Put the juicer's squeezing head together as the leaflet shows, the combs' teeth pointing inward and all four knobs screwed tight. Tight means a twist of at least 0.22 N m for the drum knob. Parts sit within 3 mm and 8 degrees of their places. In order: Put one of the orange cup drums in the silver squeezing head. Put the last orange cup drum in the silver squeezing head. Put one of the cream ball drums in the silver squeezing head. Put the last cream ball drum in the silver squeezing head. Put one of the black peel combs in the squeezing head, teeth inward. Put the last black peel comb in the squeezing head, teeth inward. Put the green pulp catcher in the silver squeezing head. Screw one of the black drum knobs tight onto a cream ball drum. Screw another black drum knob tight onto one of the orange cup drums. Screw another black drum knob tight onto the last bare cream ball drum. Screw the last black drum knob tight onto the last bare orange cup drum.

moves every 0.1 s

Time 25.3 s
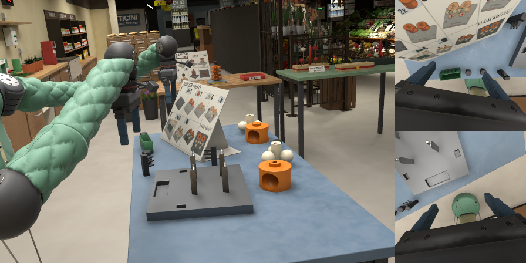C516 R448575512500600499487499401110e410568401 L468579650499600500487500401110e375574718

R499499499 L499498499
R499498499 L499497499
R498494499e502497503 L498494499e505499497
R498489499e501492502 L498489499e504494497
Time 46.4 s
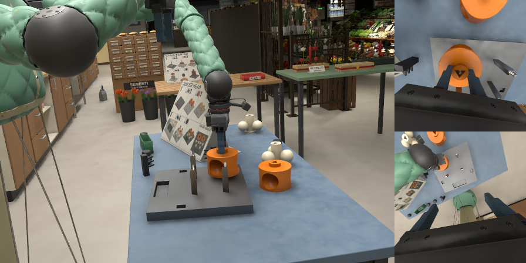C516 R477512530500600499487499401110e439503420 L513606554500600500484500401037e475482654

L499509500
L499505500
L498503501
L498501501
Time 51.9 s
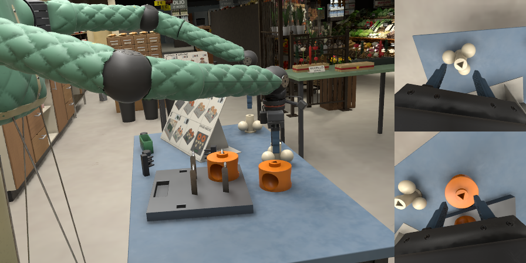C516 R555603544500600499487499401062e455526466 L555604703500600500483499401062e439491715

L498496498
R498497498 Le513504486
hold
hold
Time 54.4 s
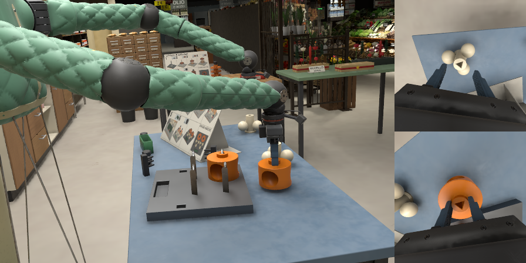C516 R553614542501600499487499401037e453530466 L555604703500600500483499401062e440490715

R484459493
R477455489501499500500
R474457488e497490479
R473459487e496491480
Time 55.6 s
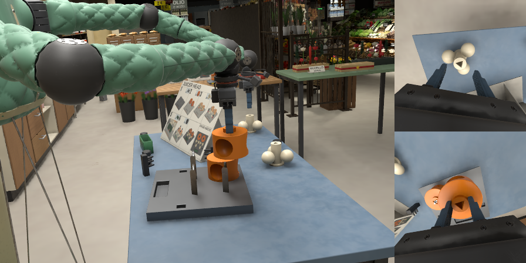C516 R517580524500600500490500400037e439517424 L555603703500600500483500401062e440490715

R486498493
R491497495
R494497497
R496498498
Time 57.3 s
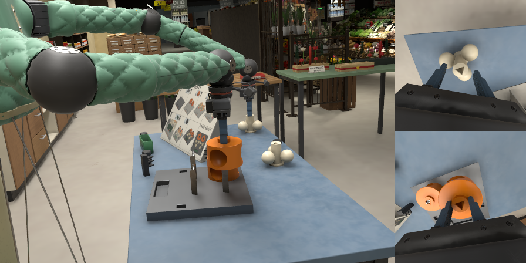C516 R513587522500600500490500400037e436520421 L555614703499600500483499401062e442497712

R498509499 L497510499
R498510499 L498505499
R498511499
R499513499
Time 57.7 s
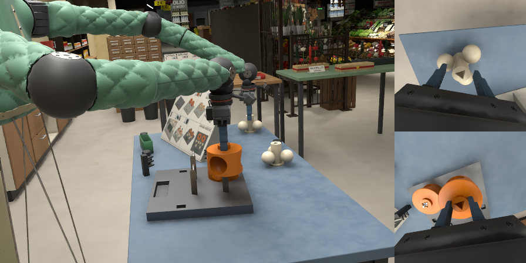C516 R513592522500600499490499400037e435523422 L555618703500600500483499401062e442499711

R499516499
R499518499
R499519500 L498498499
R499519501
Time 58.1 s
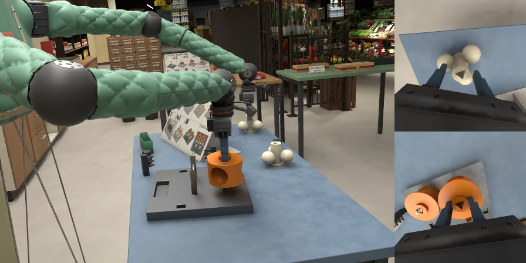C516 R513601522500600499490499400037e435527423 L555618703500600500483499401062e442499711

R498516500
R498513500
R499509499
R500506499
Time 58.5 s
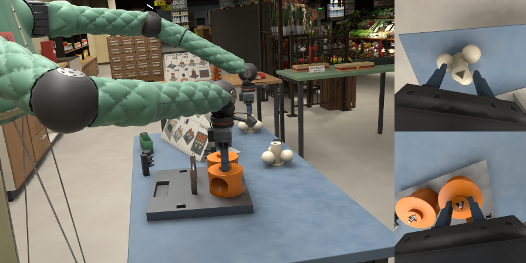C516 R513608522500600499490499400037e434530424 L555618703500600500483500401062e442499711

R499503499
R499501499
hold
hold
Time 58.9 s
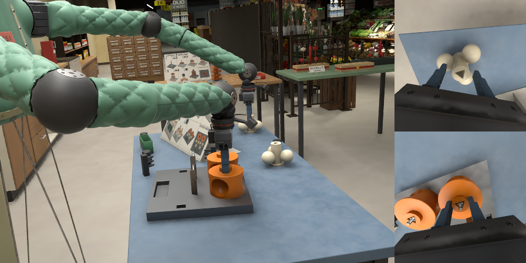C516 R513609522500600499490499401037e434530425 L554618703500600500483500401062e442499711

R498502499500500500525 L499498499500500500460
L499498499500500500460
L499497500501500500460
R498502500 L499497500501500500460
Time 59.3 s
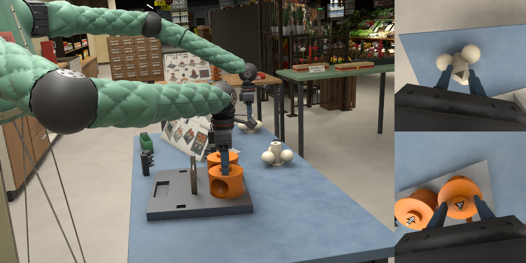C516 R513609522500600499490499401062e434530424 L555618703499600500483500401037e442499711

L499497499500500500490
L498497499500500500490
R499495499 L500491497500500500490e508502489
R500484498 L502479492e509496490
R503472491 L505473478500501500500e511493487
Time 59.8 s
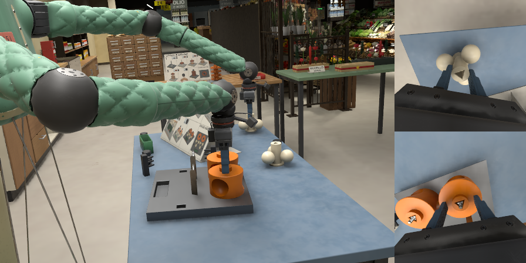C516 R514606522500600499490499400062e434529424 L556615702499600500483500401037e443497711

R506467478 L507475461500503500500e517496480
R510472467 L509480450501503500500e522499473
R516480461 L509484447501503500500e524502470
R519487460 L509487447500503500500e524504469
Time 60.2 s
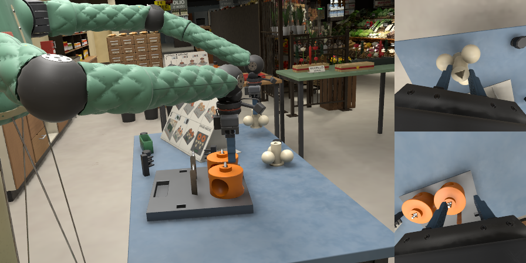C516 R519595510500600500490500400062e432522417 L560607682499600501479500402037e448492706

R519489457500501500500 L508487448499503500500e523501469
R517491458 L505487450499503500500e522502470
R516490459 L502486449500503500500e521502470
R517489458 L500485448500503499500e519500471
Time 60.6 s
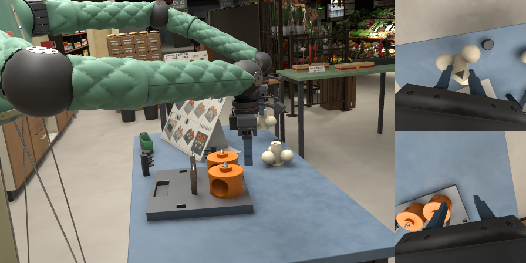C516 R528591492500600500489500401062e429518412 L564602660499600500475500403037e454489697

R517490457 L497484447500504499500
R516490461 L495483448500504500500e519499471
R512494469 L492485447500503501500e518499470
R508496479 L490485448500503500500e516499472
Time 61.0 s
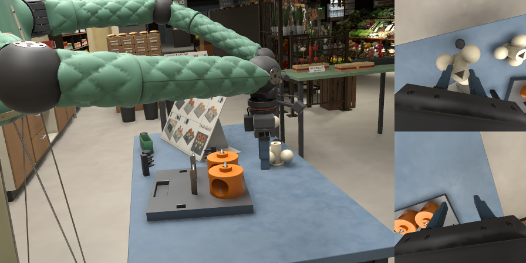C516 R535588475500600500489500401062e427516409 L563597636499600500470500405037e459485690

R505496488 L486486448500504500500e515499473
R501498494 L482487450500504500500e515499473
L480485450500504500500e513496474
L476486452500503500500e512497476
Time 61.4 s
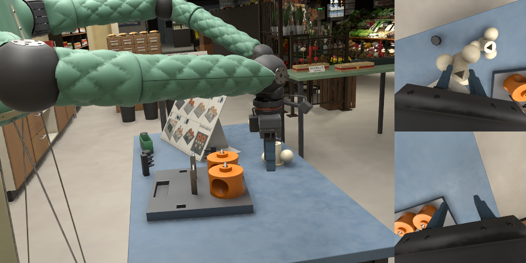C516 R537587472500600500489500401062e427515408 L556592614500600500464500407037e463480683

L473489453500503500500e511498477
L471489454499504500500e510499479
L467490457500504501500e509500480
L464489460500503500500e509497480
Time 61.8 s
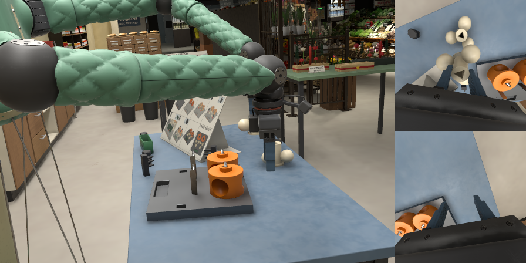C516 R537588472500600500489500401062e427515408 L544588593500600500459500409037e466475678

L462491462500503500500e508496481
L461491464500504500500e508498481
L458491465500504501500e507499483
L458490468500503501500e507497482
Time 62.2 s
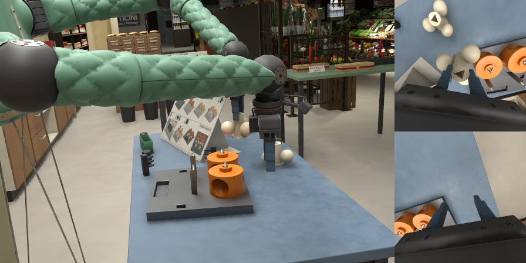C516 R537588472500600500489500401062e427515408 L530585578500600501455500411037e467471673

L455489468499503500500e506496484
L453491471499503500500e506498484
L453494476500503500500e506499484
L454495478500503500500e506500483
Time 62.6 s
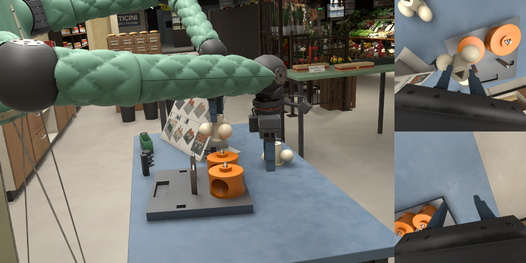C516 R537587472500600500489500401062e427515408 L508581563500600500450500413037e468466669

L459496481500503500500e506502483
L467497485500502501500e506505485
L473498489e505505488
L479499493500501500500e504505490
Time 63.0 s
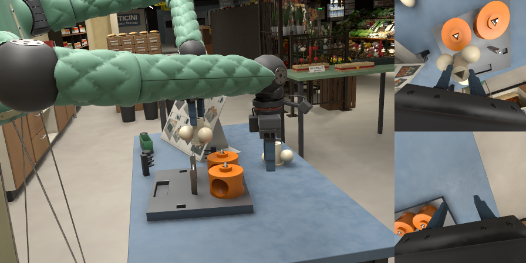C516 R537588471500600500489500401062e427515408 L493581555500600500448500415037e470465664

L485499496e503505493
L490499497e503504494
L494499499
L497500500
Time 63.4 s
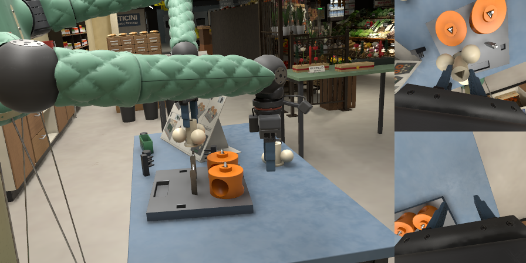C516 R537587471500600500489500401062e427515408 L489581553500600500447500415037e470465663

L498502501
L499503501
L499502501
L499500501
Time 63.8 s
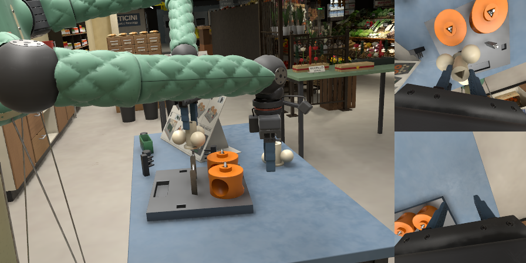C516 R537588471500600500489500401062e427515408 L489583553500600500447500415037e471466662

L499499501
hold
hold
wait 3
R499498503 L499499503
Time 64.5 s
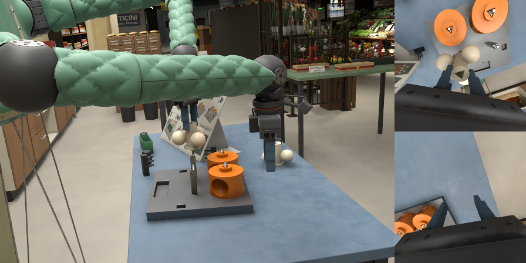C516 R537588472500600500489500401062e427515408 L489583553500600500447500415037e471466662

L500499503
R499498503
hold
hold
hold
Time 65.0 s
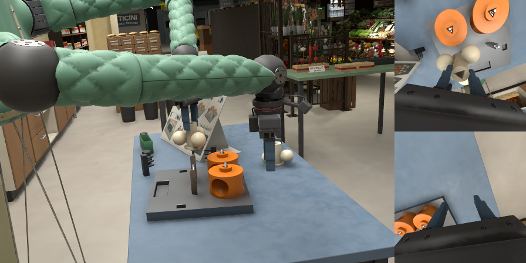C516 R537588472500600500489500401062e427515409 L489584553500600500447500415037e471466663

L498501501500501500500
L499504500
L499506500
L499507501
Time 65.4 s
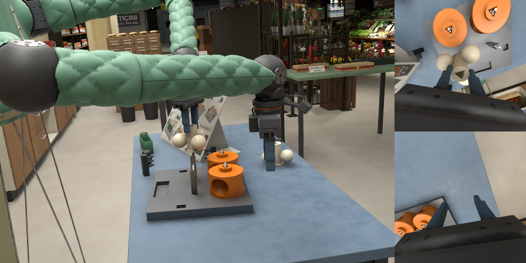C516 R537588472500600500489500401062e427515409 L489586553500600501446500416037e471468662

L498508501
L498508501
R499498501 L499509501
L500510502e503510495
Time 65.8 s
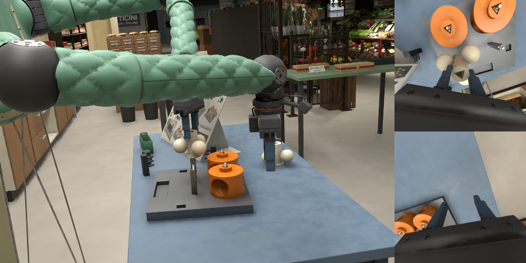C516 R537588472500600500489500401062e427515409 L489591553500600500446500416037e472471661

L500512502e504512492
L499514501e504514492
L499518501e504517492
L499521501500500500500e504519492
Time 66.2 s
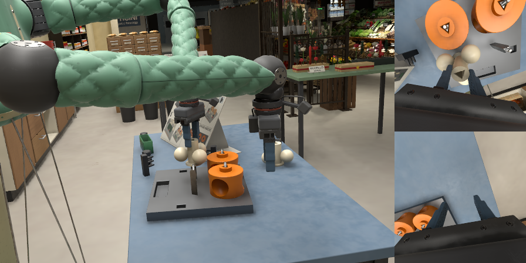C516 R537588472500600500489500401062e427516409 L489599553499600500446500416037e473475659

L500520501e504519491
L499519502e504517490
L499517501
L499514501
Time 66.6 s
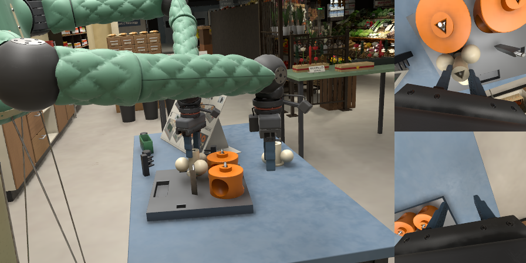C516 R537587472500600500489500401062e427515409 L489608553499600500447500416037e474480657

L499511501
L499506501
L499502501
L499500501
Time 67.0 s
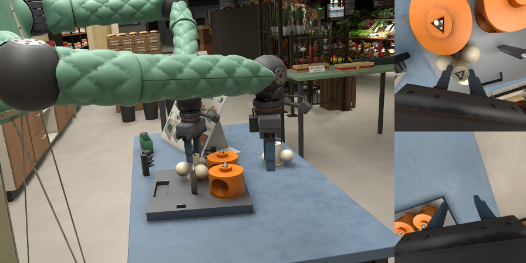C516 R537588472500600500489500401062e427515409 L489611553499600500446500416037e474483656

hold
hold
L499500501500500500525
hold
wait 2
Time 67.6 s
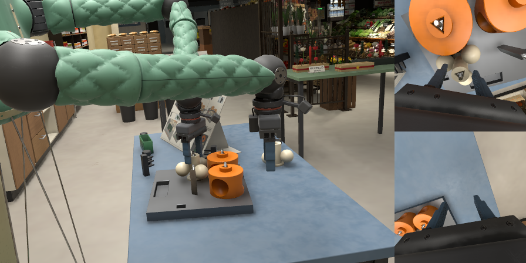C516 R537588472500600500489500401062e427515409 L489611553499600500446500416062e474483656

hold
hold
L499491502
L500479502
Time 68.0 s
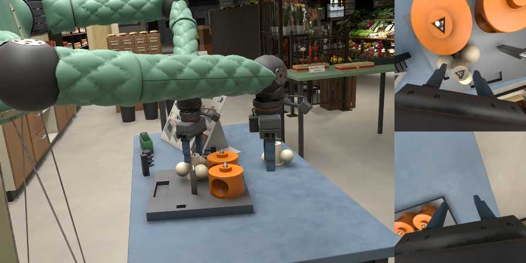C516 R537588472500600500489500401062e427515409 L489610553499600500446500416062e474483657

L507470505e498486505
L519468510e497485507
L531475516e496492511
L541487520e497502510
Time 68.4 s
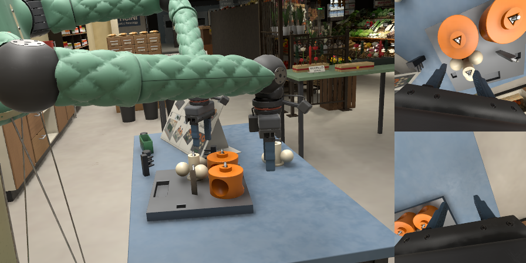C516 R537588472500600500489500401062e427515409 L500598558499600500446500416062e472475662

L545496522e498508508
L545498523e499511506
L543499523e500513503
L543501522500500499500e502512497
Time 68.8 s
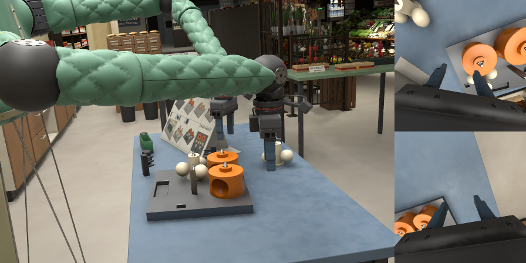C516 R538588472500600500489500401062e427515409 L517597567499600500446499416062e471477667

L544504522e503515494
L545504522e503518494
L545506523e504520491
L544505523
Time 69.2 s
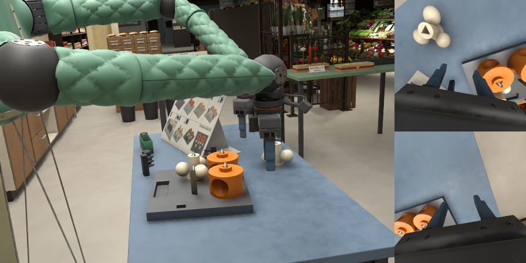C516 R537587472500600500489500401062e427515409 L537600577499600500446499416062e471481667

L544506523
L542504521
L538504519e507521479
L530502515
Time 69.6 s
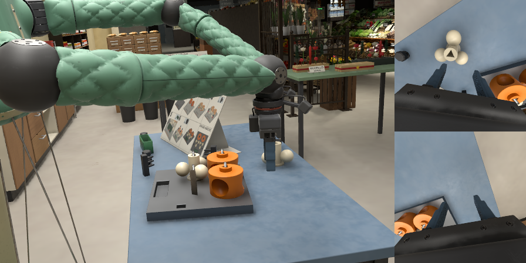C516 R537587472500600500489500401062e427515409 L558603587499600500446499416062e472487664

L521501512
L514501509
L509499505
L504499503
